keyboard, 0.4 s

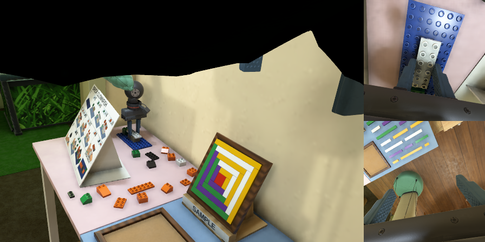R 93 54 249, 0 100 0, 35 0 -94, 110. L -191 624 1359, 0 100 0, -81 0 -58, 31. Base. Camera 672, 2 38 93, 100 -6 0

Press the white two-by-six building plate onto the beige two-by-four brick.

L> f6 x30
